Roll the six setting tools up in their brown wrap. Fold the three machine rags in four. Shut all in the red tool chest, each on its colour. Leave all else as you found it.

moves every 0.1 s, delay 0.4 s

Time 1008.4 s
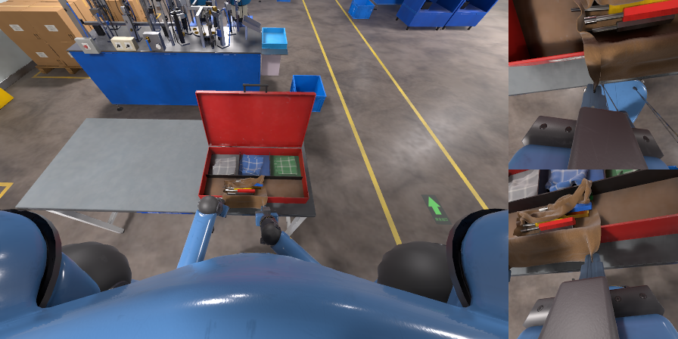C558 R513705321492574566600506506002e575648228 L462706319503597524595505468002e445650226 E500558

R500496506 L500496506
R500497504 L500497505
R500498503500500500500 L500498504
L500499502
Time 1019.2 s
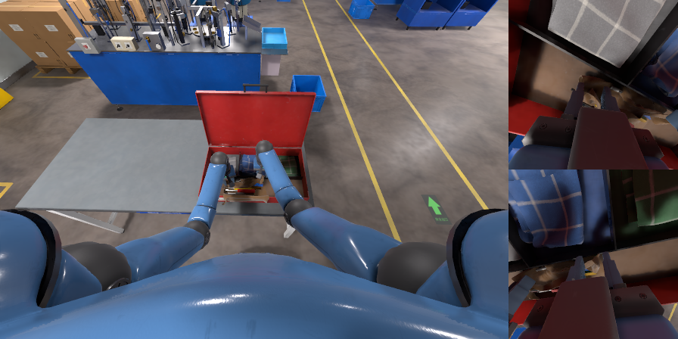C558 R512704367501600500600499495036e539637293 L466710360505600506594493533034e453646277 E500558

hold
hold
hold
hold
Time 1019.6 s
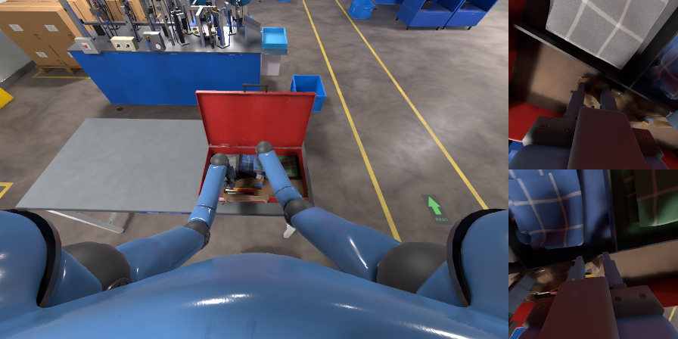C558 R512706367501600500600499495036e539637293 L466711360505600507594493532032e453646276 E500558

L500500500500500500493
hold
hold
L500499500500500500496
hold
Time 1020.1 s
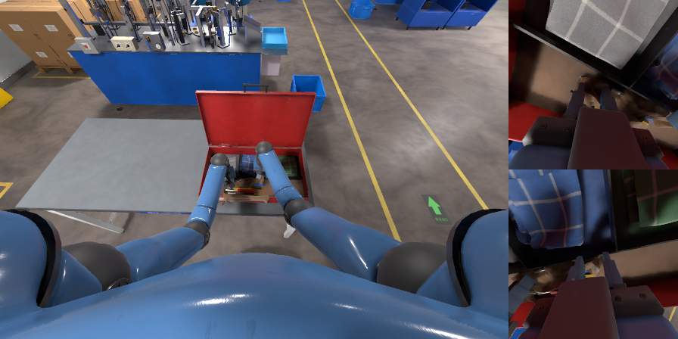C558 R512706367501600500600499495036e539637293 L466711360505600507594493532032e453646276 E500558

hold
L500500500500500500493
hold
L500500500500500500497
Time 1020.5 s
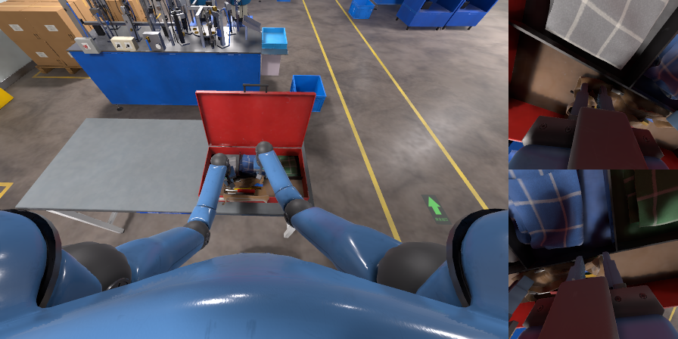C558 R512706367501600500600499495036e539637293 L466711360505600507594493532021e453646277 E500558

hold
L500499499500500500496
hold
L500500500500500500497
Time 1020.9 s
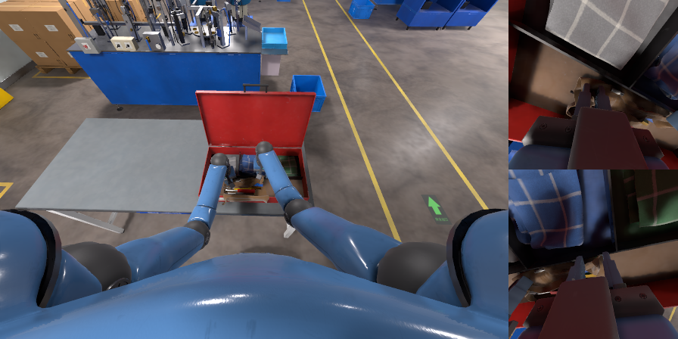C558 R512706367501600500600499495036e539637293 L466711360505600507594493532011e453646277 E500558

hold
hold
hold
hold
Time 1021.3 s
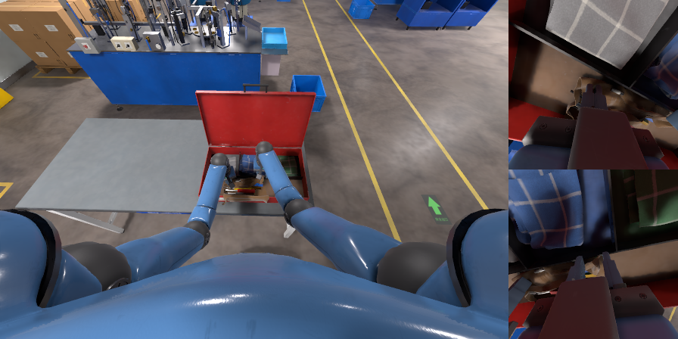C558 R512706367501600500600499495036e539637293 L466711360505600507594493532003e453646276 E500558

hold
R500501499
R500502500
R500502500
R500501500
hold
R500502500500500500495
hold
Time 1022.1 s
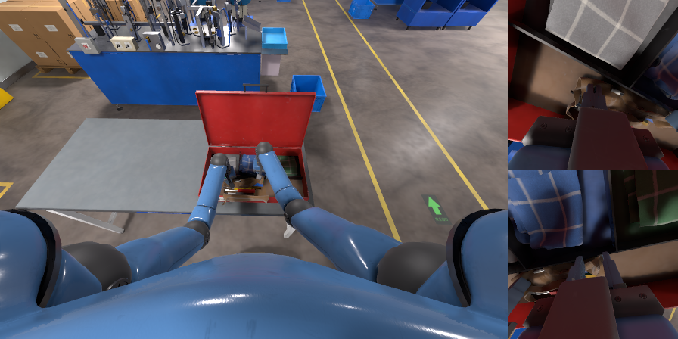C558 R512706367501600500600499495036e539637293 L466711360505600507594493532003e453646277 E500558

R500501500
R500502500500500500505
R501502500
hold
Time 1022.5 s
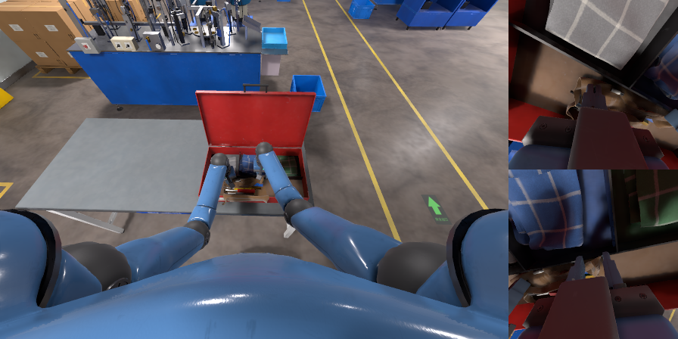C558 R512707367501600500600499495036e539637293 L466711360505600507594493532003e453646277 E500558

R501502500500500500494
hold
R501502499
hold
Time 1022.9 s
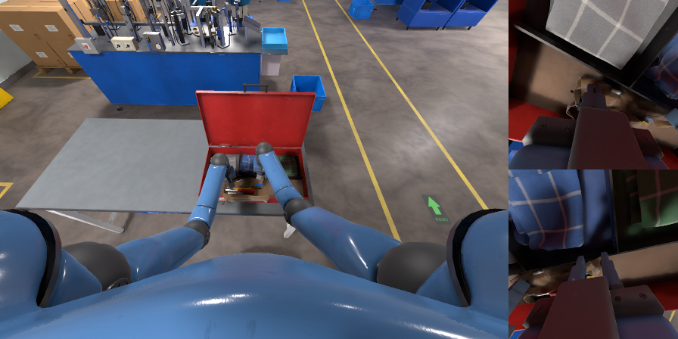C558 R512707368501600500600499495031e539637294 L466711360505600507594492532003e453646277 E500558

hold
hold
R501501499499500500495
hold
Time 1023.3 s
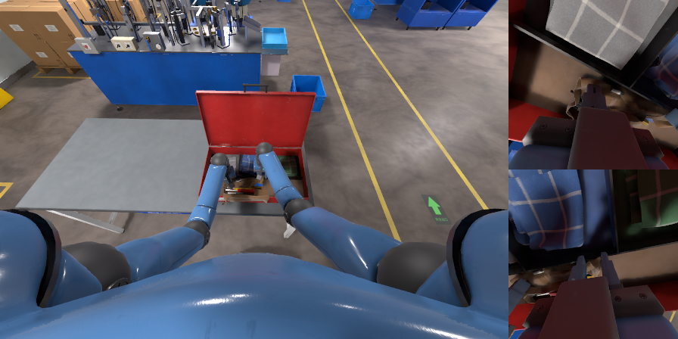C558 R512707368500600500600500495025e539637293 L466711360505600507594492532003e453646277 E500558

R500502500
hold
R500502500500500500495
R500501500
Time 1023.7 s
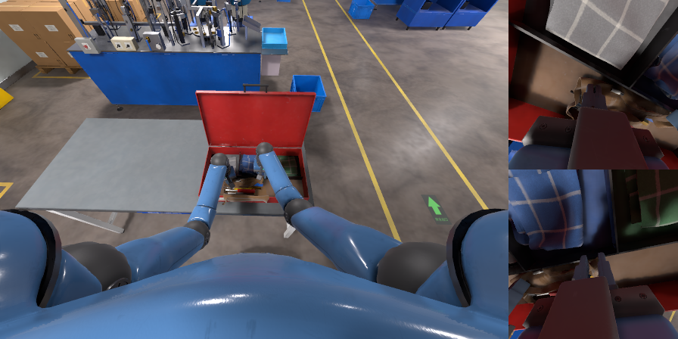C558 R513707368500600500600500495020e539637293 L466711360505600507594492532003e453646277 E500558

hold
hold
R500501500500500500496
hold
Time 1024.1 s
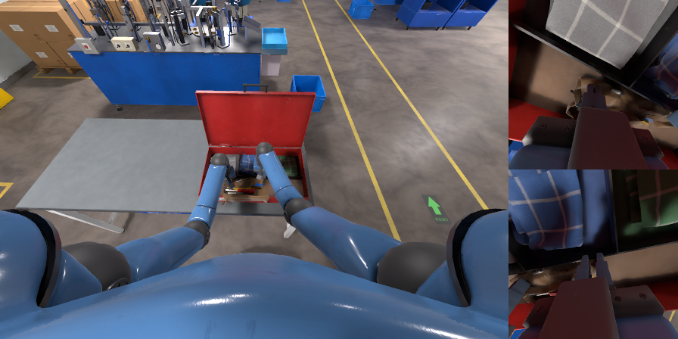C558 R512707368500600500600500495015e539636294 L466711360505600507594493532003e452646277 E500558

hold
hold
hold
hold
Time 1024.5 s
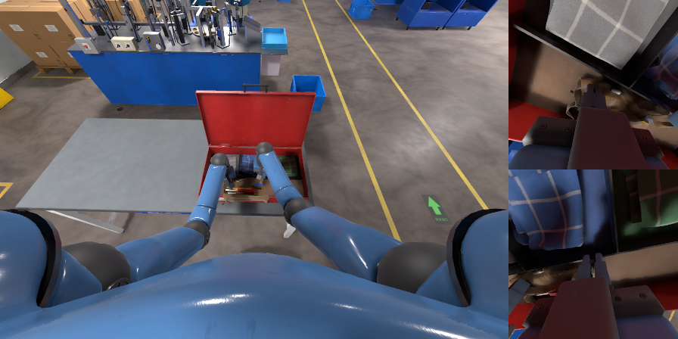C558 R512707368500600500600500495011e539636294 L466711360505600507594493532003e453646277 E500558

R500502500
hold
R501501500
hold
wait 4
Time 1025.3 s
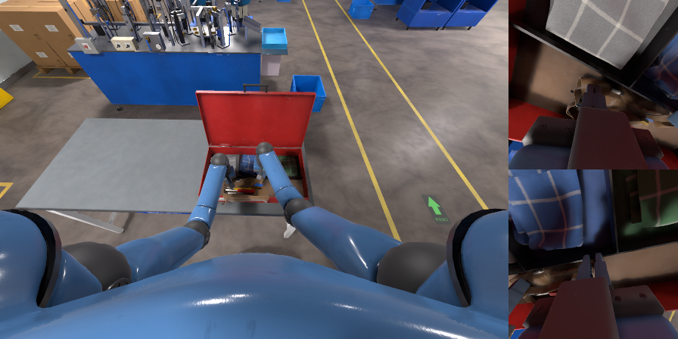C558 R512707368500600500600500495011e539637294 L466711360505600507594493532003e453646277 E500558

R500502500
hold
R500501500
hold
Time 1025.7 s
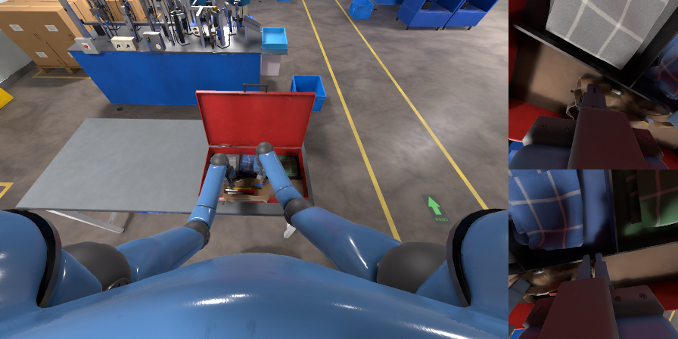C558 R513707368500600500600500495011e539637294 L466711360505600507594492532003e453646277 E500558

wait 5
R500502500
hold
R500501500
hold
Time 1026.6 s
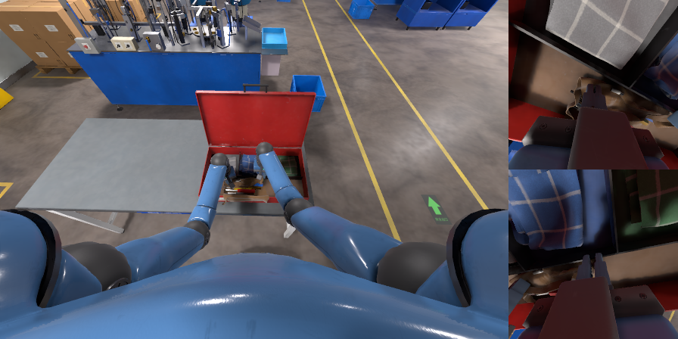C558 R512707368500600500600500495011e539637294 L466711360505600507594493532003e453646277 E500558

hold
hold
hold
hold
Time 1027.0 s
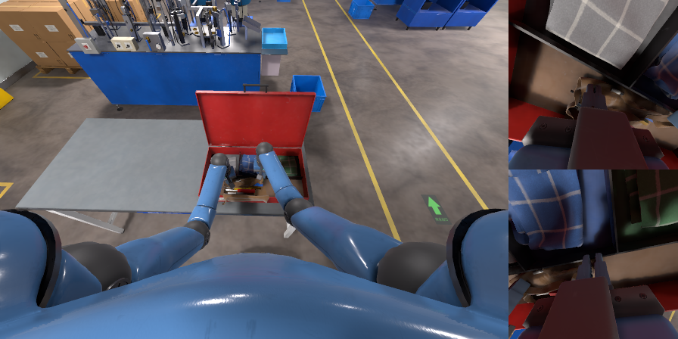C558 R512707368500600500600500495011e539637294 L466711360505600507594493532003e453646277 E500558

hold
R500502500
hold
R500501500
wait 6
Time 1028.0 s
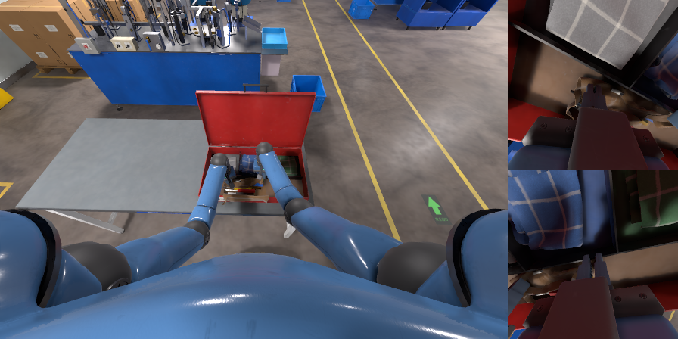C558 R512707367500600499600500495011e539637294 L466711360505600507594493532003e453646277 E500558

hold
R500502500
hold
R500501500
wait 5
R500502500500500500497
R500501500500500500497
R500501500500500500497
hold
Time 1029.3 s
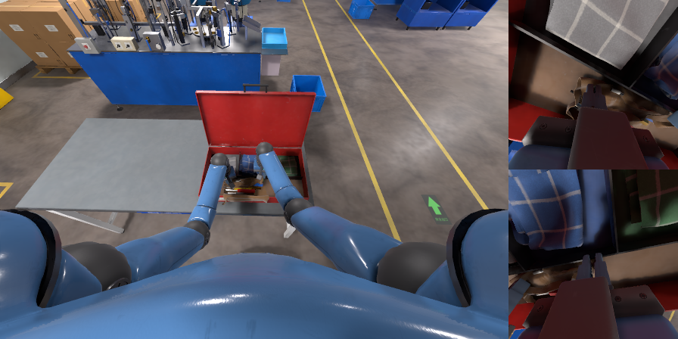C558 R512707368500600500600500495011e539637294 L466711360505600507594493532003e453646277 E500558

hold
hold
hold
hold
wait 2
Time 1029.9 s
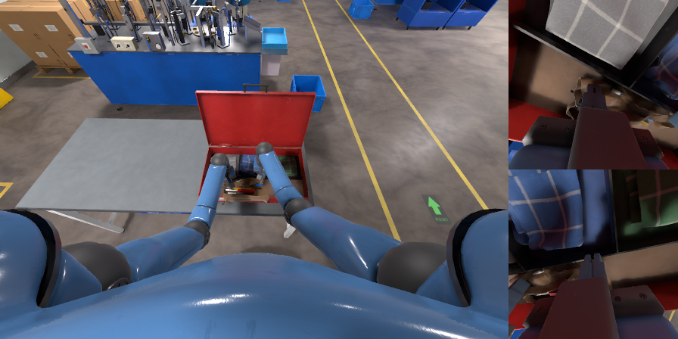C558 R512707367500600500600500495006e539637294 L466711360505600507594493532003e453646277 E500558

hold
hold
R500502500
hold
R500501500
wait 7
R500502500
hold
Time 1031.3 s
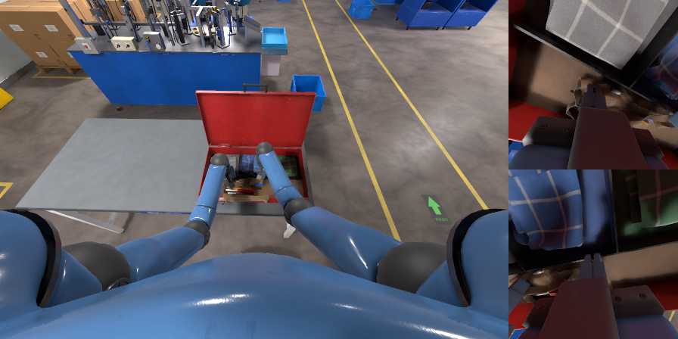C558 R512707368500600500600500495006e539637294 L466711360505600507594493532003e453646277 E500558

R500501500
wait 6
R500502500
hold
R500501500
hold
hold
hold
hold
hold
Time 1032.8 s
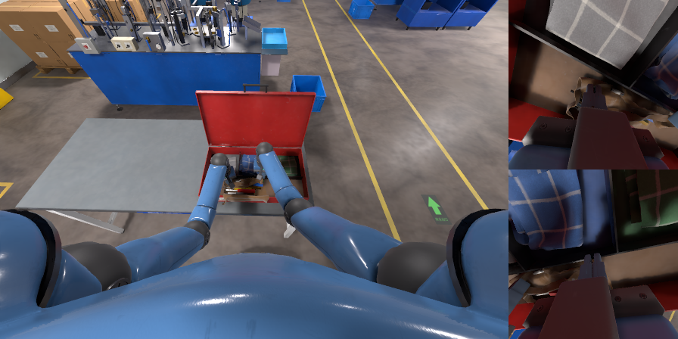C558 R512707368500600500600500495006e539637294 L466711360505600507594493532003e453646277 E500558

hold
R500502500
hold
R500501500
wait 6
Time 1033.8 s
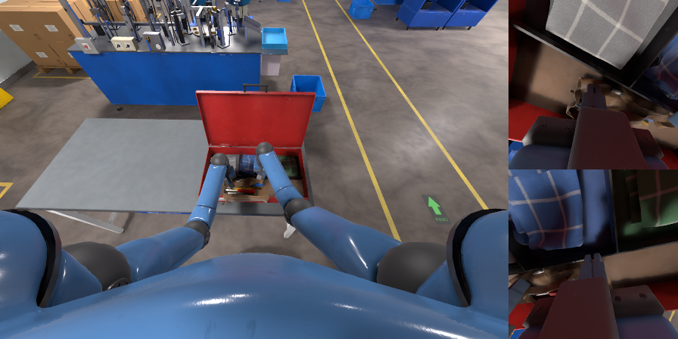C558 R512707367500600500600500495006e539637293 L466711360505600507594493532003e453646277 E500558

R500502500
R500502500500500500497
R500501500
hold
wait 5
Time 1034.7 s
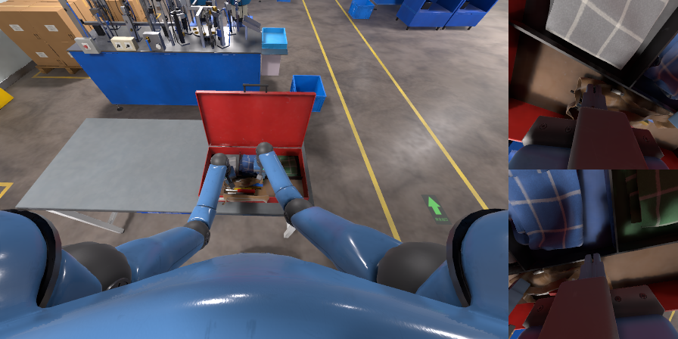C558 R512707367500600500600500495003e539637293 L466711360505600507594493532003e453646277 E500558

hold
R500502500
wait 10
R500499500500503500500 L500496500499498499500
R499496500500507501500 L499492500499495499500
R499492499500510502500 L498489499500493498500
R500490497500512503500 L497488498500492498500
R500490495499512503500 L497488498499492498500
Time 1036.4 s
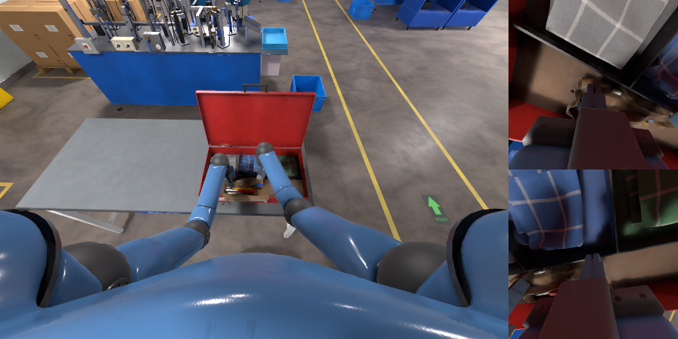C558 R512707368500600500600500495003e539637294 L466711360505600507594493532003e453646277 E500558

R500491495499513502500 L497489497499492497500
R500491496499514502500 L497490498499490497500
R499492496499514503500 L497491498497489497500
R499493494498514503500 L497491498497489497500
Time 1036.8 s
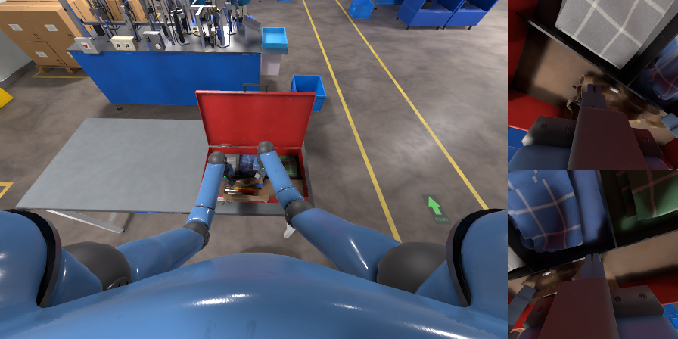C558 R512704367497600500598503481003e540638292 L465707360508599507590490541003e452646275 E500558

R499493493498514503500 L496491497497489497500
R499493493499514503500 L496491496497489497500
R498493493499515503500 L497491496498489497500
R498495492498515503500 L497493496498488497500
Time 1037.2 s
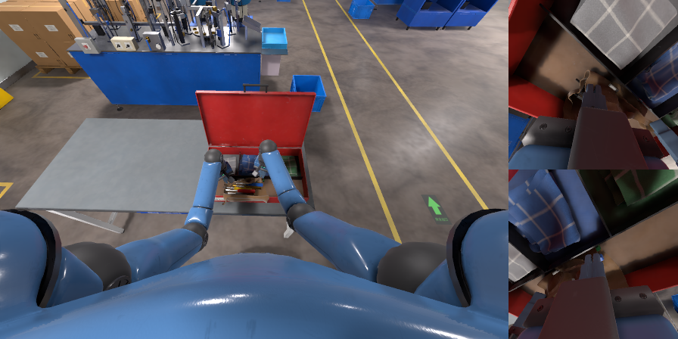C558 R512700365493600499592506461003e541639290 L464702359511599506583487555003e451647275 E500558

R498496492498514503500 L496495496497488497500
R499498492498514503500 L497497496496488497500
R499500491497514503500 L497499494496488497500
R499500490496514503500 L497499493496488498500
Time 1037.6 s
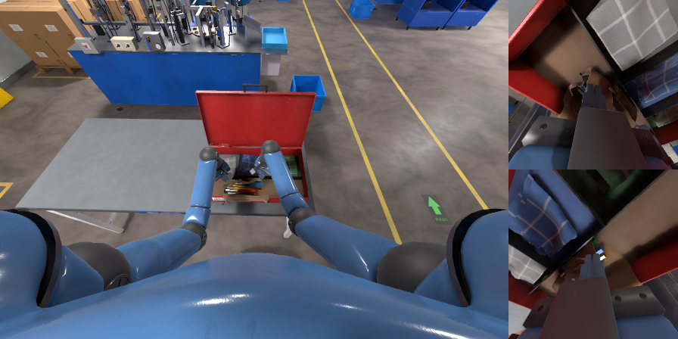C558 R511697362489599499580509441003e543641286 L462698357515599505572486568003e450647275 E500558

R499499488496514503500 L497499492495488498500
R499499488496514502500 L498499491494487498500
R499500489496514502500 L498499490494487498500
R499500489495514502500 L498500490495488499500
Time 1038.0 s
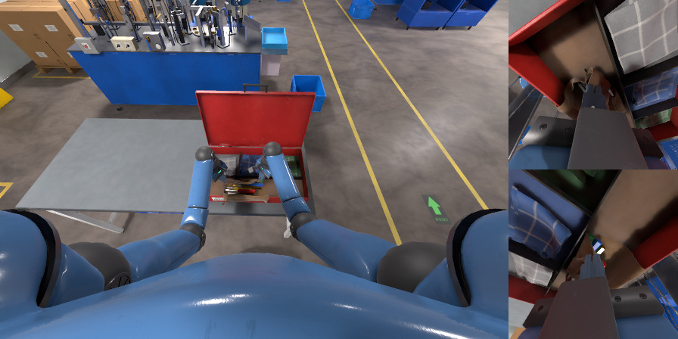C558 R510696358484599499565509424003e544643283 L461697355519598502557487581002e449647274 E500558

R499501489495513502500 L499500491495488499500
R499503489495512501500 L500502491495490499500
R499505488494511500500 L500505491494491499500
R499506489494509500500 L499506491494492500500
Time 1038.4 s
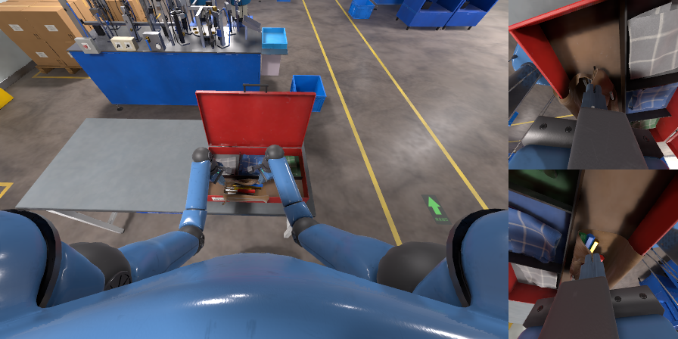C558 R510696353480598496547506412003e546645279 L460697351522598498540493592002e448648273 E500558

R500507491495508500500 L499506492495493500500
R500506493496507500500 L500505494497494500500
R500503495497505500500 L500503495498496500500
R500501497 L500501497
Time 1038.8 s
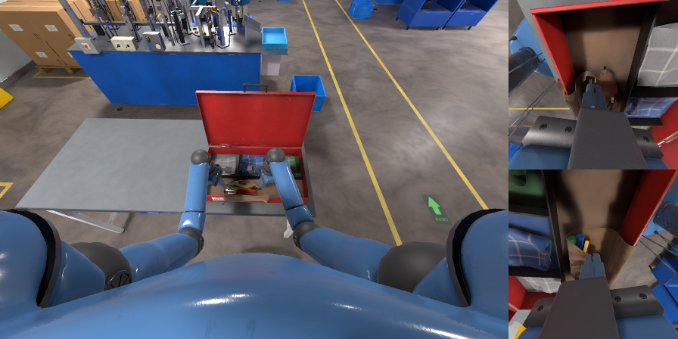C558 R509698348477597493529499404003e546646277 L459698347524597494524500597003e448648271 E500558

L500500499499499500500
L500500500
hold
hold
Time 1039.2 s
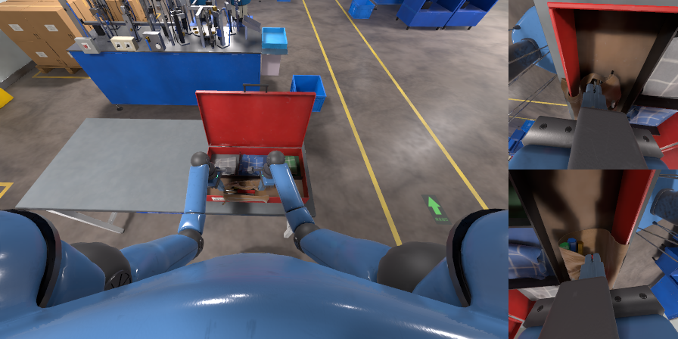C558 R509700345476596489519493402003e547647275 L459700344524597491516505599003e447648270 E500558

R501500499500501500500
R502500499 L499500499
R503500498499501500500 L497499499499500500500
R503499498 L496499499498499500500
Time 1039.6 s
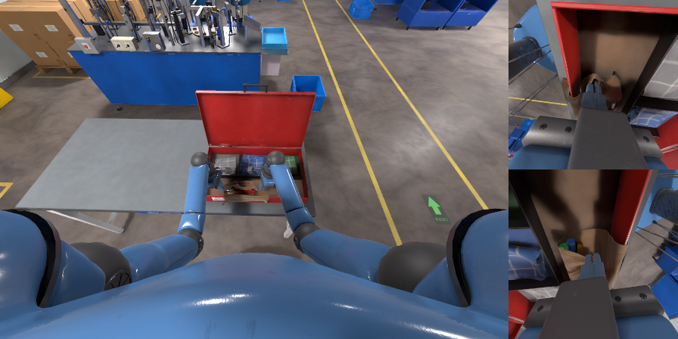C558 R509700345476596489518493402003e547647275 L459700344524596490515506599003e447648270 E500558

R503500498498501500500 L497499499
R503500498 L497499499499499500500
R503499498 L497500498498499500500
R503500498498501500500 L497500498
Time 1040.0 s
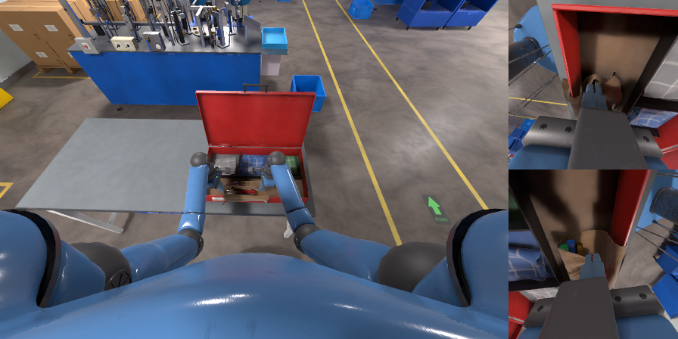C558 R510700345476596488517492402003e547647275 L459700344525596490515507599003e447648270 E500558

R503500498 L497499498499500500500
R503499499499501500500 L497499499498500500500
R503499499499501500500 L497499499498499500500
R503499499498501500500 L496499499
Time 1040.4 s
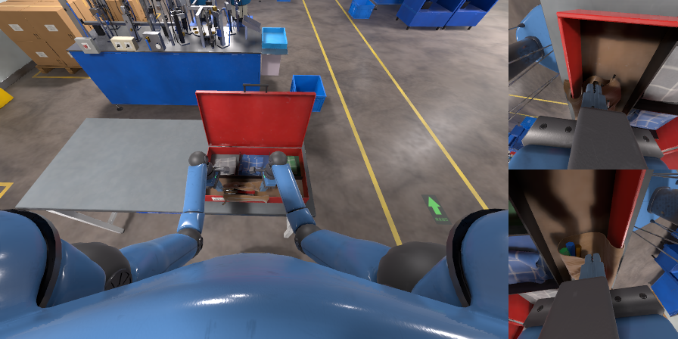C558 R511700344476596487517491402003e548647275 L457700343525596488513509599003e447648271 E500558

R504499498 L496499499499499501500
R500500500500500500500 L500500500500500500500
R499500500500500499500 L501500500500500500500
hold
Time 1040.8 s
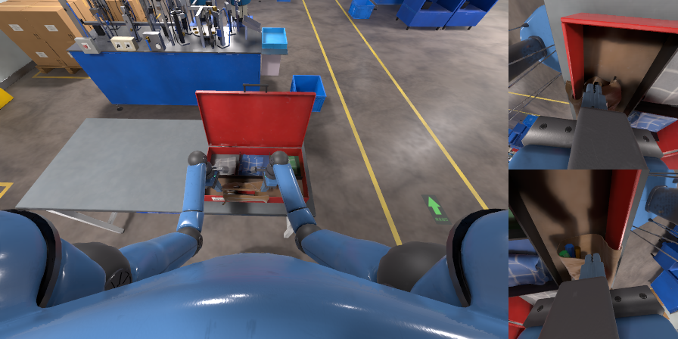C558 R512700343475596485515488402003e548647275 L456700343525596486513511599003e447648272 E500558

R501500500
hold
hold
hold
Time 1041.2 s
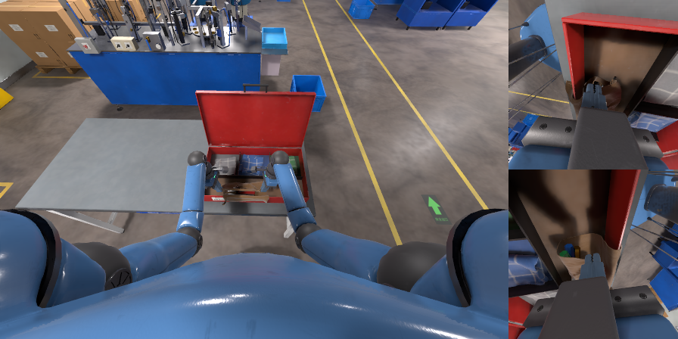C558 R512700343475595484515487402003e548647275 L456700343526596485512512599003e446648272 E500558

hold
hold
hold
hold
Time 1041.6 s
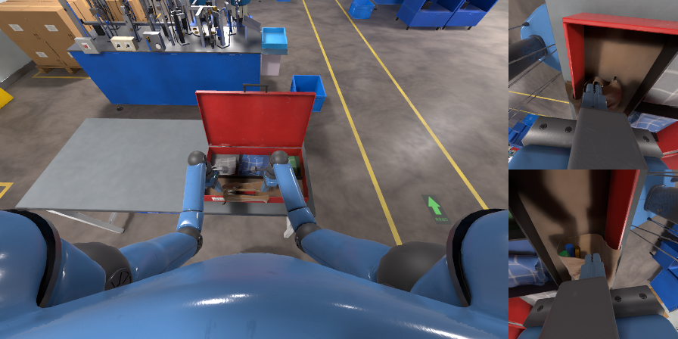C558 R512700343475595484515487402003e548647275 L456700343526596485512512599003e447648272 E500558

hold
hold
hold
hold
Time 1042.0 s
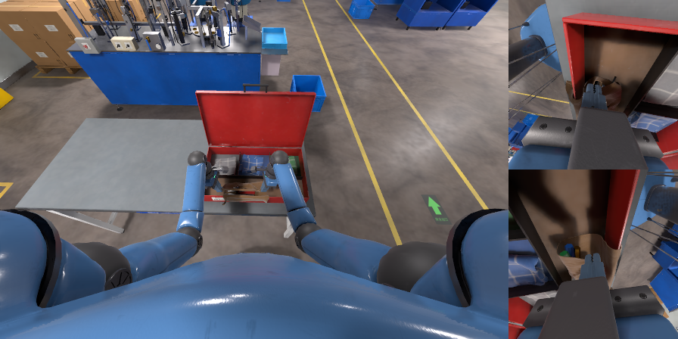C558 R512700343475595484515487402003e548647275 L456700343526596485512512599003e446648272 E500558

L499499500499500501500
R502501498498501499500 L498500499498499501500
R502502497497501499500 L498501498497499501500
R502503496497500499500 L498502497497499501500
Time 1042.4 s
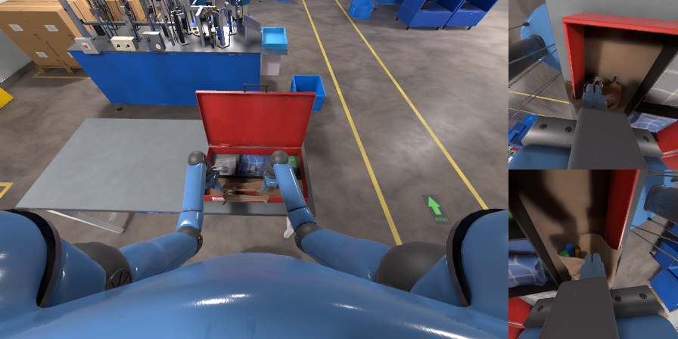C558 R512700343475595484515487402003e548647275 L456700343526596485512512599003e446648272 E500558

R503503495497500499500 L498502497497499501500
R503504496496501499500 L498503496496499501500
R503504496496501499500 L497503496496499501500
R503504496496500498500 L497503497496499501500
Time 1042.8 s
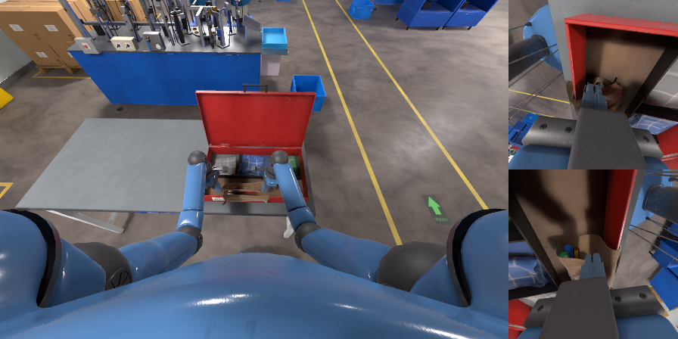C558 R513700343475595482514485402003e548646276 L456700342525595483512514598003e446648273 E500558

R503504496497500498500 L497503497496499501500
R503504496497501499500 L497503497496500501500
R503505495497501499500 L497503497497500501500
R503505496497501498500 L497504498497499501500
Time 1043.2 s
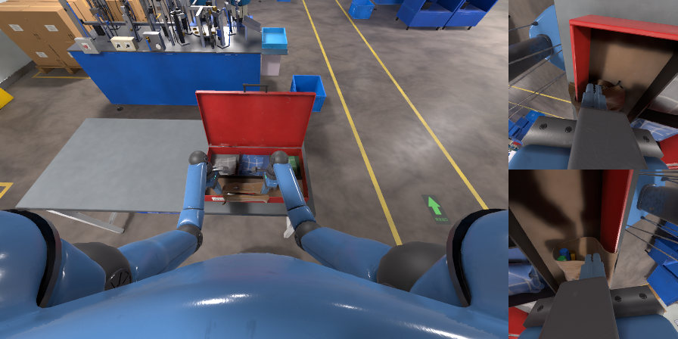C558 R513702341475594477513480403003e548646277 L456702341525594478510520598002e446647274 E500558

R503505496497501498500 L497504498497499501500
R503505497497500498500 L497504498498499501500
R503505497497500498500 L497505499498499501500
R503505497497500499500 L498505499497499501500
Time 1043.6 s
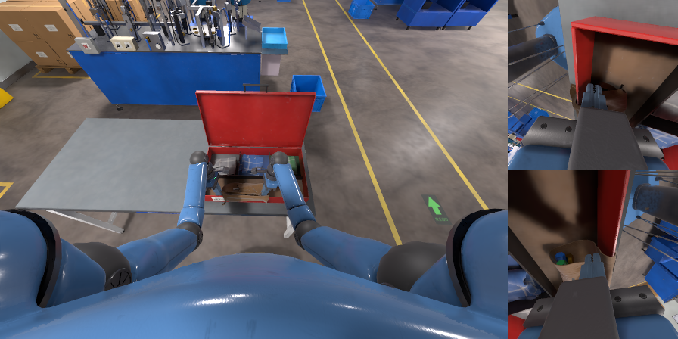C558 R513704339475593473513476404003e548646278 L456704339525593473510525596002e446647275 E500558

R503505498497501499500 L498504499497500502500
R503505499 L497504499
R503505500 L497504500
R502506500 L497505500
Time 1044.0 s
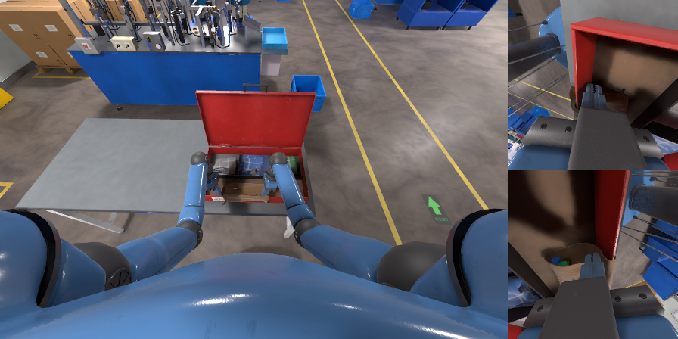C558 R513706338476592469512472405003e547645279 L456706339525592470509528595002e446646277 E500558

R502506499 L497505500
R503505499 L498504500
R503506499 L498504500
R503506500 L498505500
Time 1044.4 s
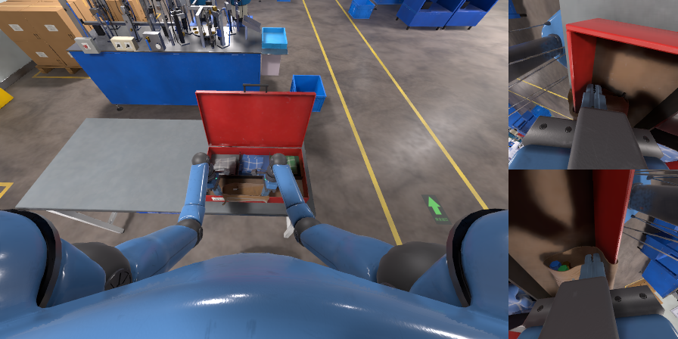C558 R513708338475591467511469406003e547645280 L456708338524592468508531595002e446646278 E500558

R503505500 L498505500
R503505500 L498504501
R503505499 L497504500
R503504499 L497504500
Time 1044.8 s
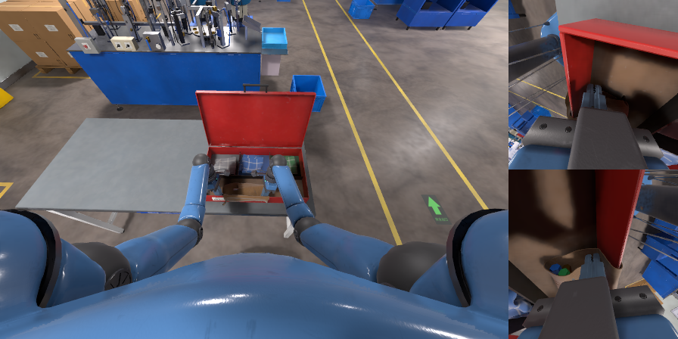C558 R513711338475591467511469406003e547645280 L456710338524592468508531595002e446646278 E500558

R503504499
L498501500
hold
hold
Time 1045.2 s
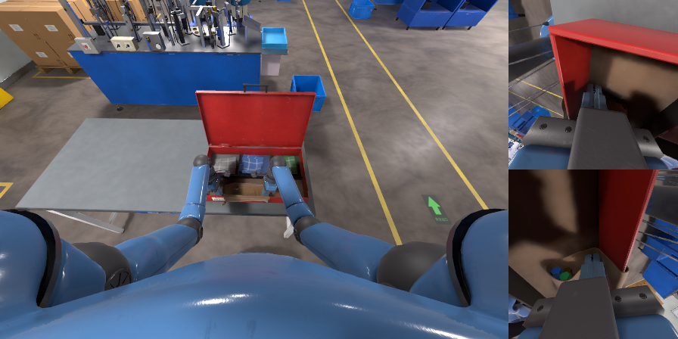C558 R513713338475591467511469405003e547645281 L456712338524592468508531595002e446645279 E500558

hold
hold
hold
hold
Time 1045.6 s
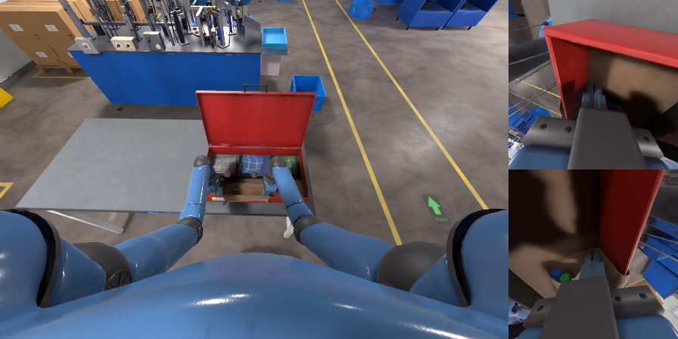C558 R513713338475591468511469405003e547644281 L456713338524592468508531595002e446645279 E500558

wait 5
R503502499
R502502500500499498500 L498500501500499500500
R502502500 L499501501
R502502500 L499501501501500501500
L499501501
R502502501500499498514 L499500501500500501514
R501502501500499498505 L499500501500500500505
R501501501500500499507 L499500501500500500507
